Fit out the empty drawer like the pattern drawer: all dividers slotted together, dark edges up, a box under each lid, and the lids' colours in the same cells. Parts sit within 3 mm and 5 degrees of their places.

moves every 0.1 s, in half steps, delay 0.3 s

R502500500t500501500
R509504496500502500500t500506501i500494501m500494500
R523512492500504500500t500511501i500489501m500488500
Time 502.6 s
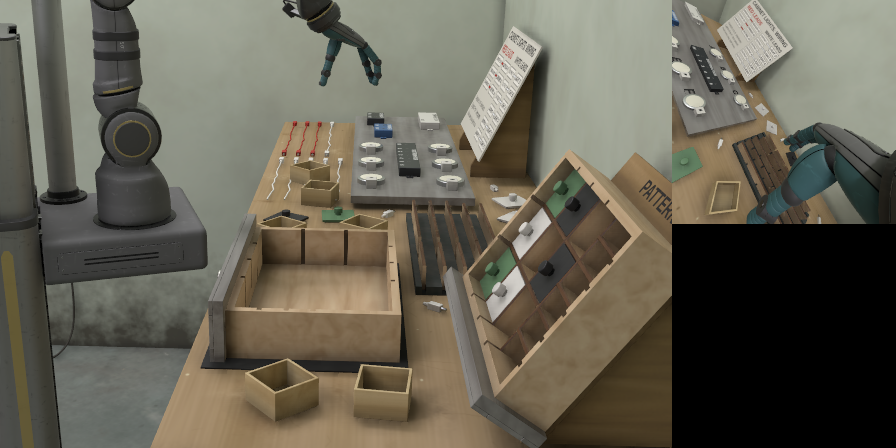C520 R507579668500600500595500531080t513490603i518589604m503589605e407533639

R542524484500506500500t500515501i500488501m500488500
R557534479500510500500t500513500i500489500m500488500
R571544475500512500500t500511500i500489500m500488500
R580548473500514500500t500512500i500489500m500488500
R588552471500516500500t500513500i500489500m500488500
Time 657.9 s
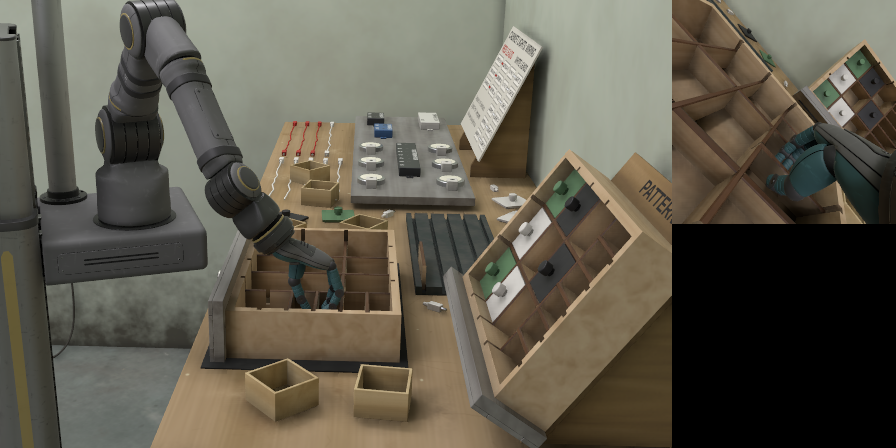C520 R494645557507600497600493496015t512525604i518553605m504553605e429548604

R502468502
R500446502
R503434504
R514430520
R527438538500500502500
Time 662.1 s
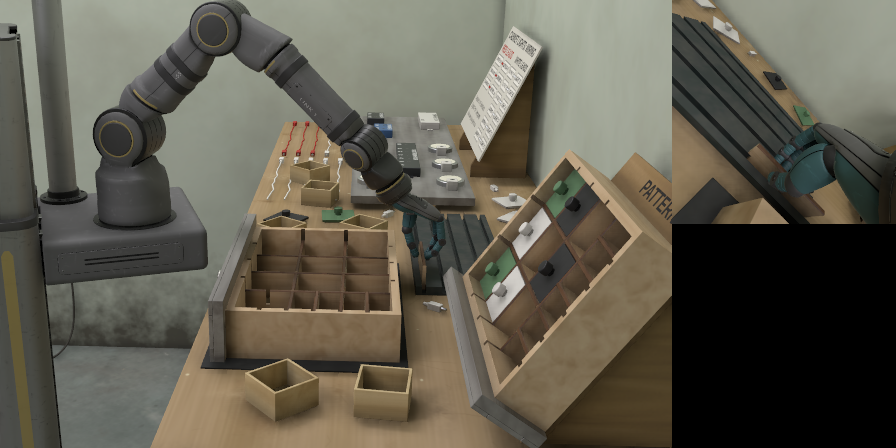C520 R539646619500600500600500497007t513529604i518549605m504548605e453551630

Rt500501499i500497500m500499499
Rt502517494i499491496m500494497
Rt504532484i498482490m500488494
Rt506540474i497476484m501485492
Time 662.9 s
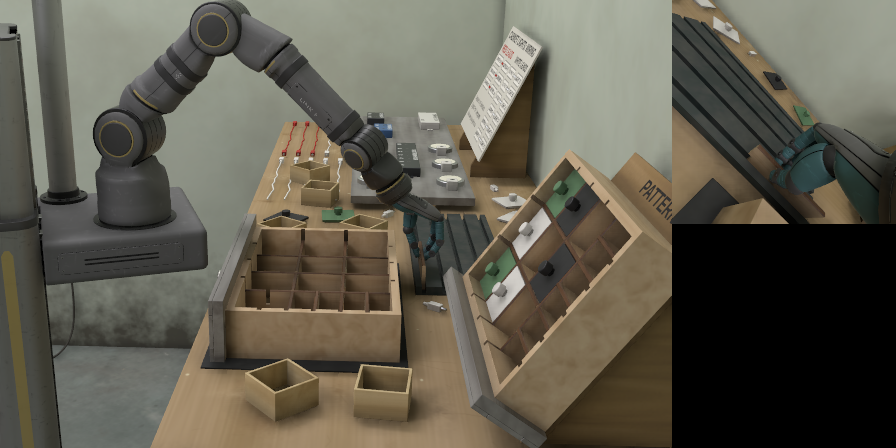C520 R539646619500600500600500497000t512532604i518544605m502545605e453551630

R500472500
R500456500
R500442500
R498430498
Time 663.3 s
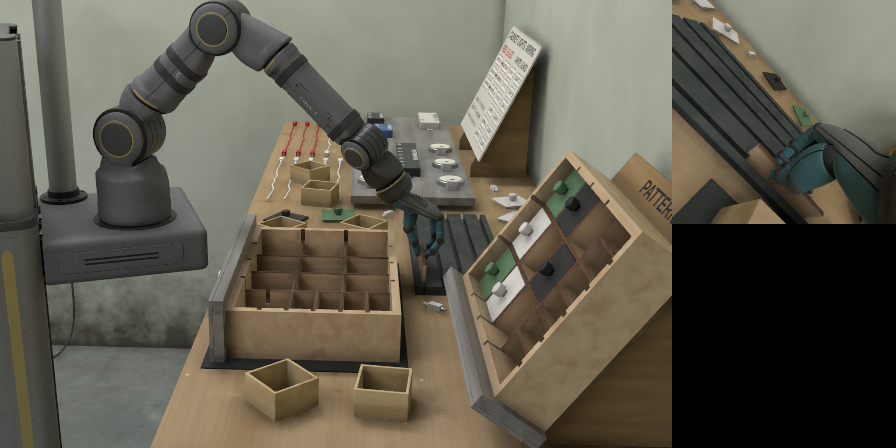C520 R539644619500600500600500497000t513533604i518544605m504545605e453550630

R495422495
R487422486
R478426480
R463446464500502498500
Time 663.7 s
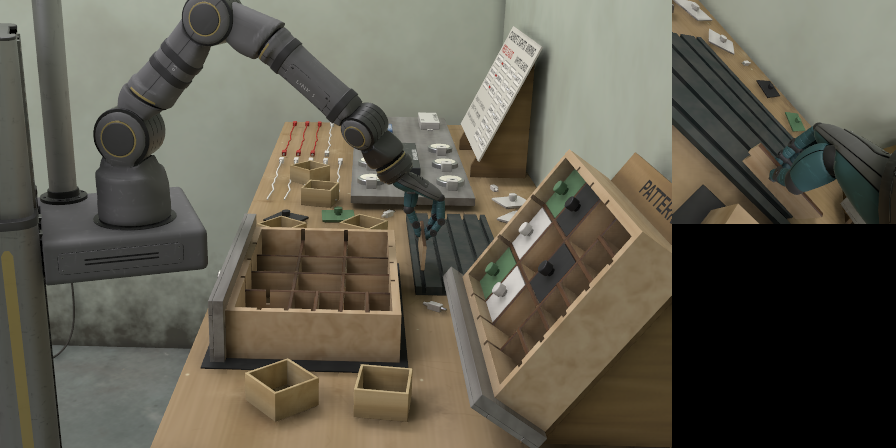C520 R539635618500600500600500497000t513533604i518544605m504545606e449547633

R452466452
R443486446
R440494442500500498500
R438498442
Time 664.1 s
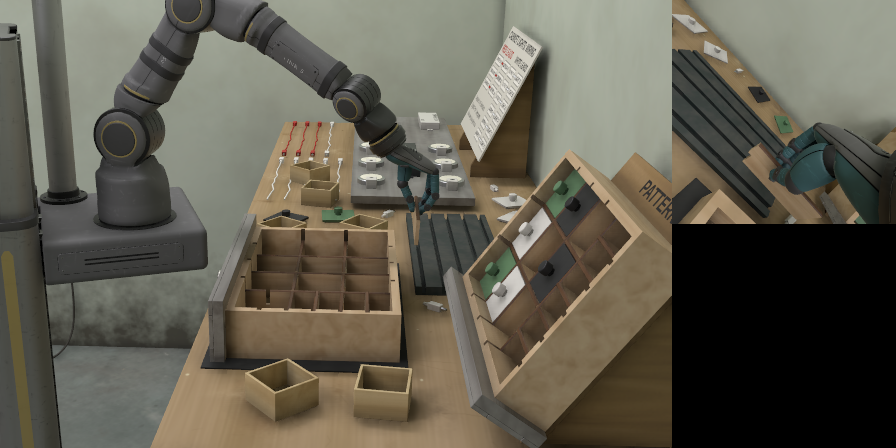C520 R535623614501600500600499496000t513533604i518544605m504545606e442542634

R438500442
R440500442498500500500
R440500442498500498500
R440500442
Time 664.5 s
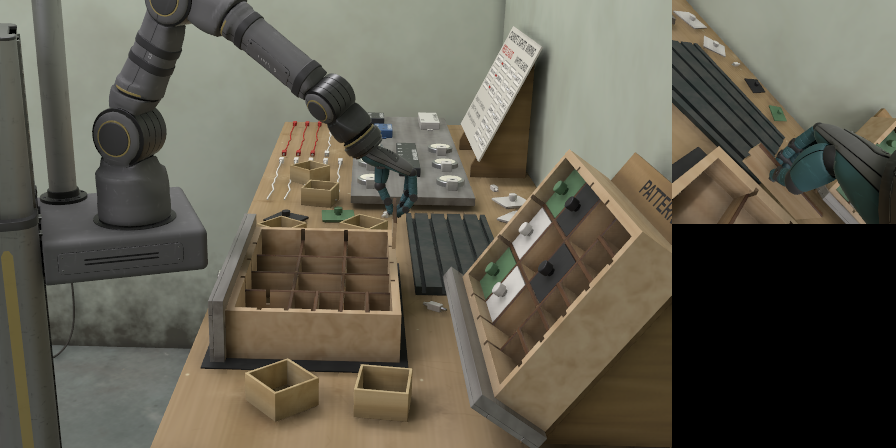C520 R525622604502600500600498496000t513533604i518544605m504545606e435539631

R440498442
R441498444500500500500
R440498442500500498500
R440500442
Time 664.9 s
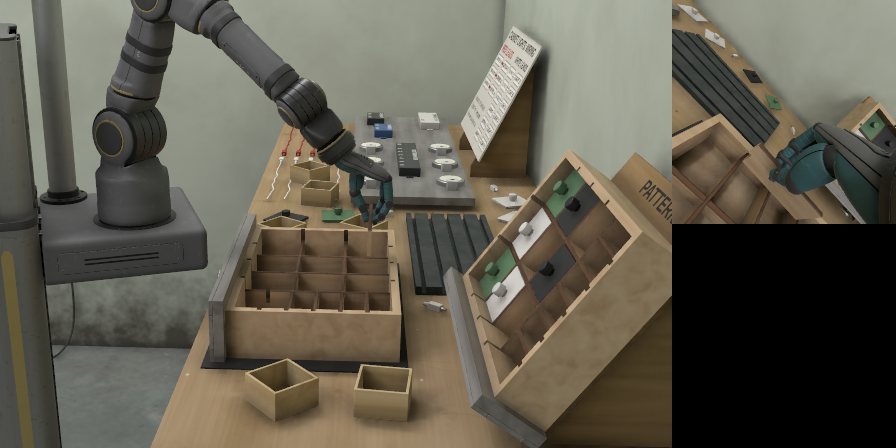C520 R514622595503600499600497496000t513533604i518544605m504545606e429537629

R440500442
R440500442
R440498442500500498500t505537476m501484489
R440500442
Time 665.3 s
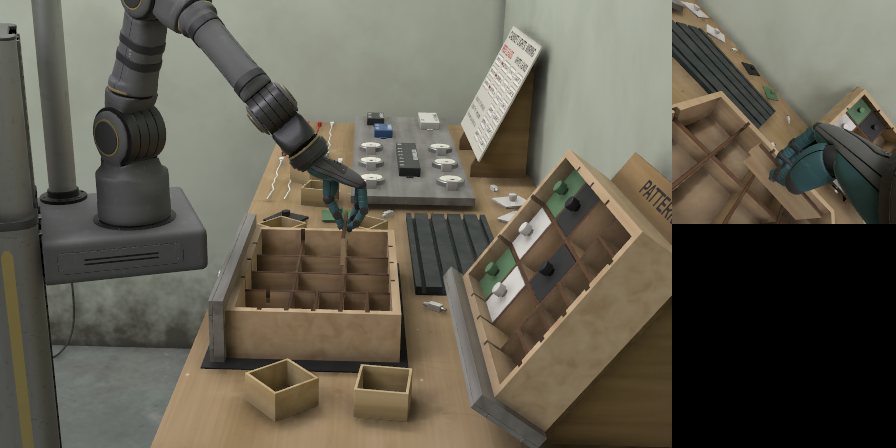C520 R504622585504600499600496496000t513533604i518544605m504545606e425536628

R440500442
R440500442498502498500
R440498442
R440498442
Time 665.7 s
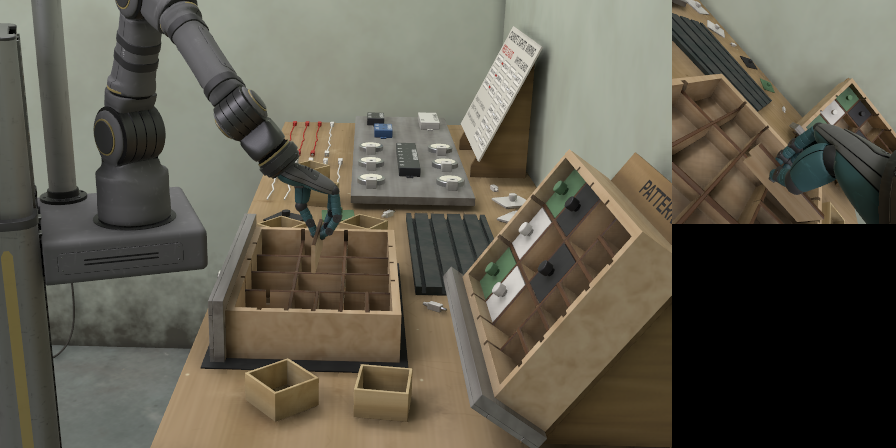C520 R493622575506600499600494496000t513532604i517544605m503544605e423536626

R443500444
R446506449500500498500
R455512456
R470522471
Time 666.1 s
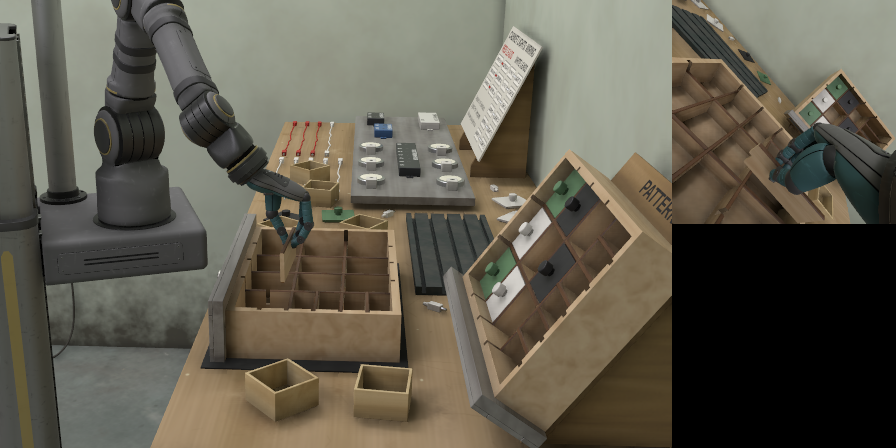C520 R483621564507600497600493495000t513532604i517544605m502544605e422536624

R485528485
R495522495
hold
hold
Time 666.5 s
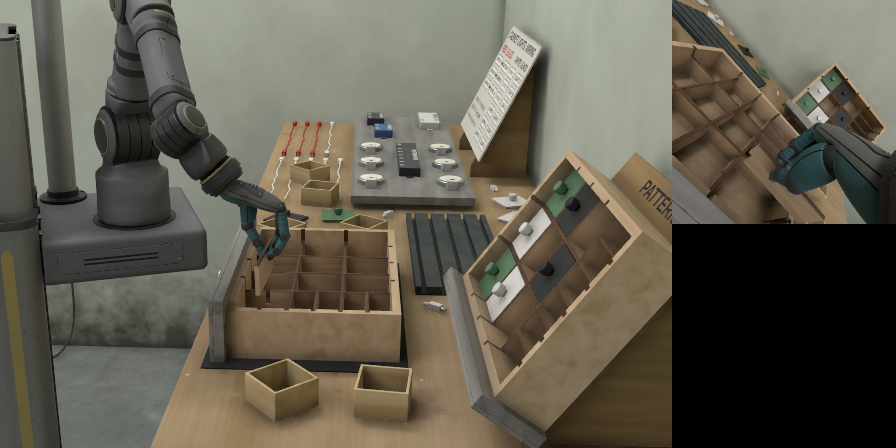C520 R475624557508600498600492495000t513532604i517544605m502544605e422538619

hold
R502500502
hold
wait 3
R502500502
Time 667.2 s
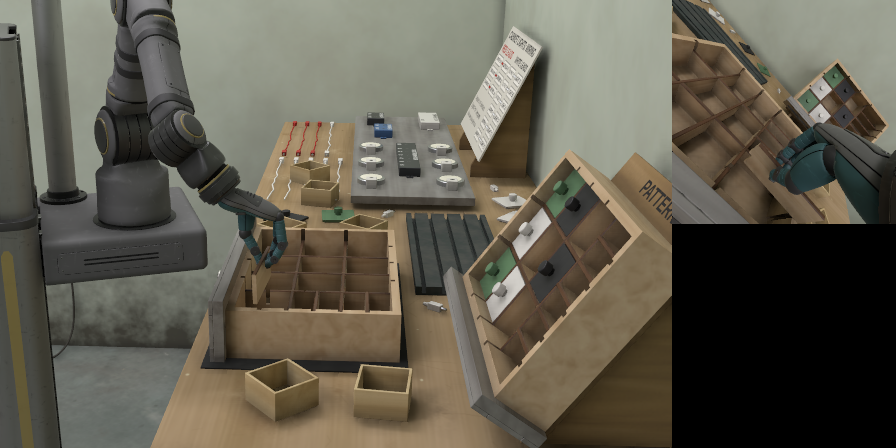C520 R475626557507600497600492495000t513532604i517544605m502544605e423539618

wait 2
R502500502500498500500
R502500502500496502500
R502502502500494502500
R502502500500494502500
R502502500500494502500
R502502500501494504500
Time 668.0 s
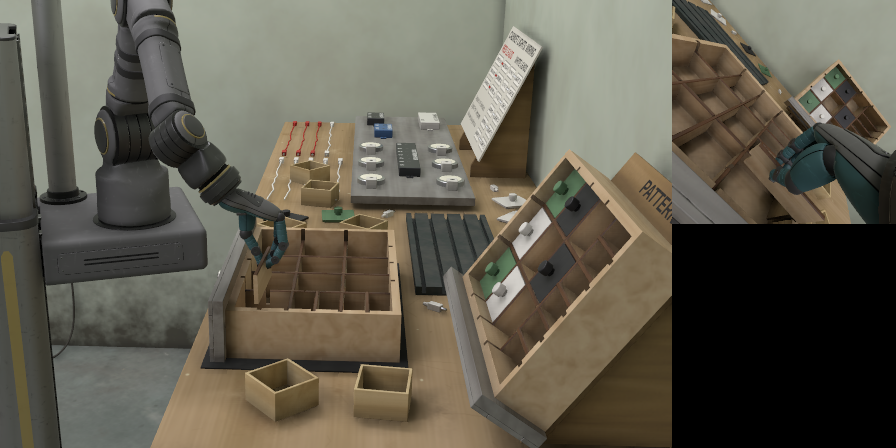C520 R475626557507600498600493497000t513532604i517544605m502544605e423539618

R500502502501494504500t504537476m502484490
R500502502500494502500
hold
R502500500
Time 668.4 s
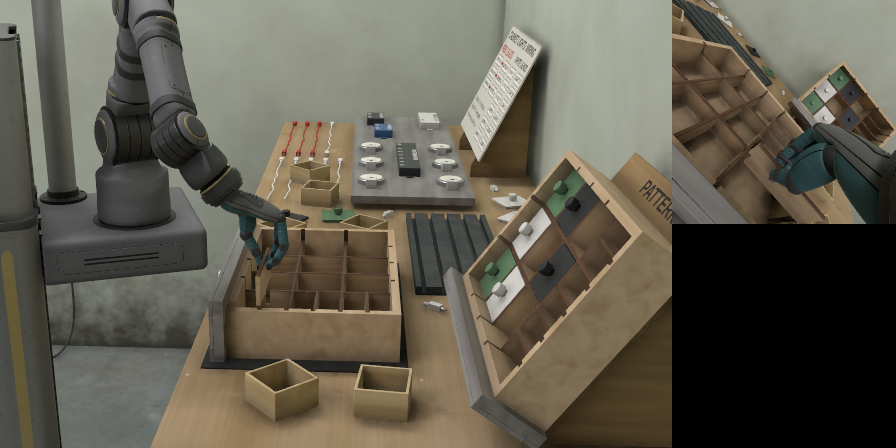C520 R475627557505600498600495500000t513532604i517544605m503544605e423539617

hold
hold
hold
R502500500500502500500
R502500500500504500500
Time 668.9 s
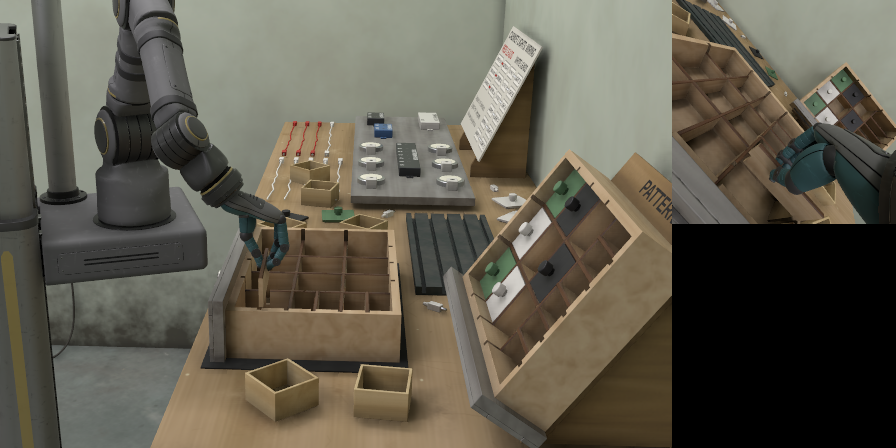C520 R475627557505600498600495502000t512532604i517544605m504544605e424539616

R502500500498506500500
hold
R500502500
R500506502
R500508502
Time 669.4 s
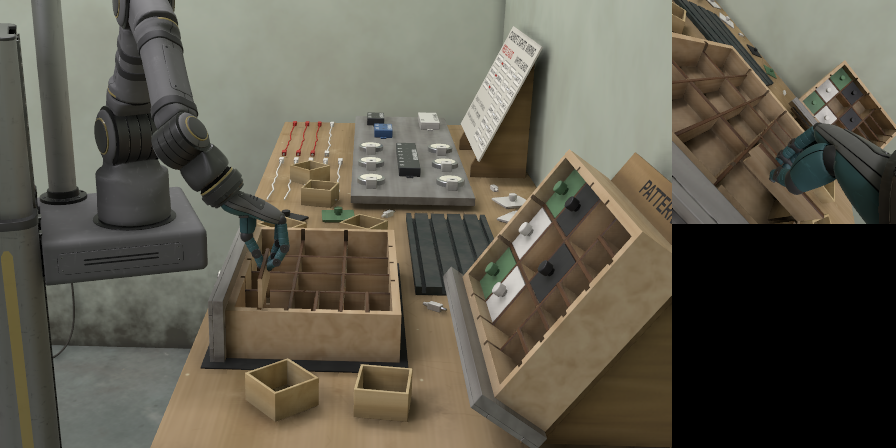C520 R475627557505600498600495500000t512532604i517544605m504544605e424539616

R502510502
hold
hold
hold
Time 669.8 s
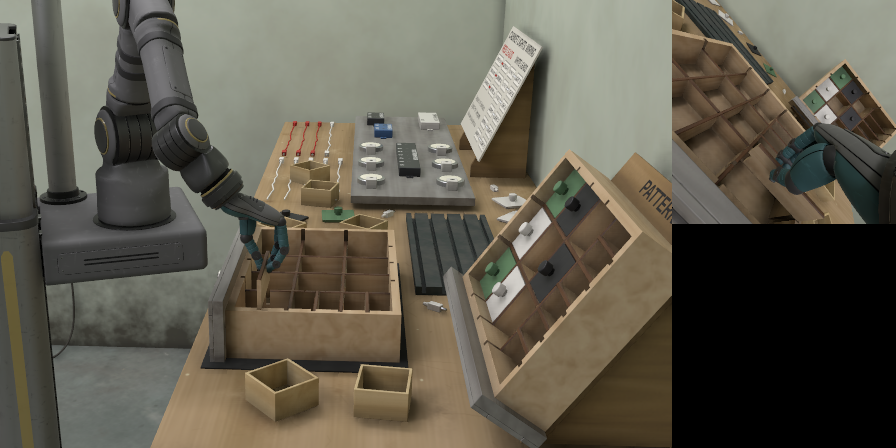C520 R475628557505600498600495500000t512532604i517544605m504544605e424539617

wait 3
R500502500
R500504500
R500508500502498500500
R500510500
R500512502
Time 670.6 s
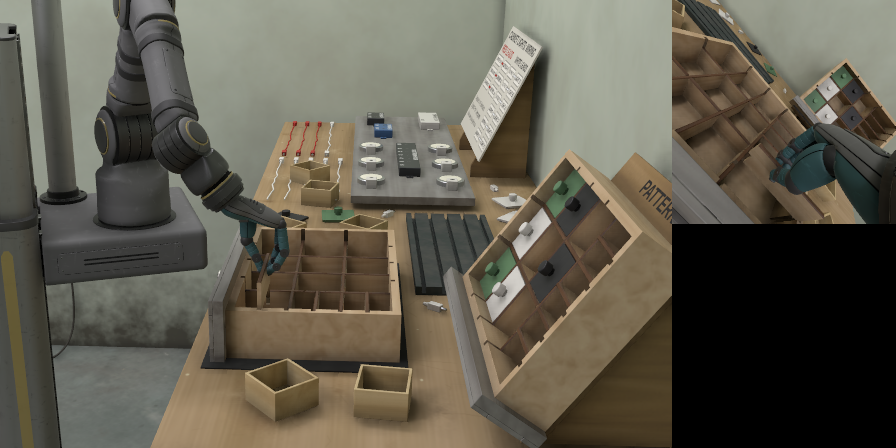C520 R475629557505600497600495500000t512532604i517544605m504544605e424540616

R500514502
R500514502
R500514500
R502514500
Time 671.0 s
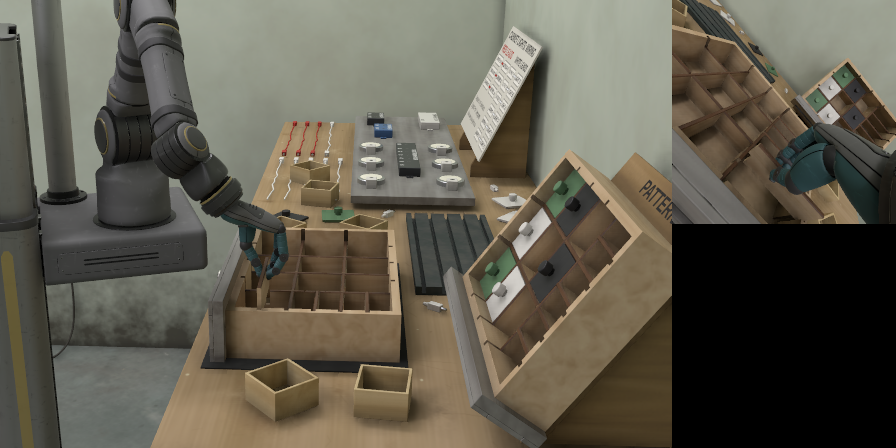C520 R475631557505600498600495500000t512532604i517544605m504544605e424540615

R502514500
R502514500
R500514500
R500514502
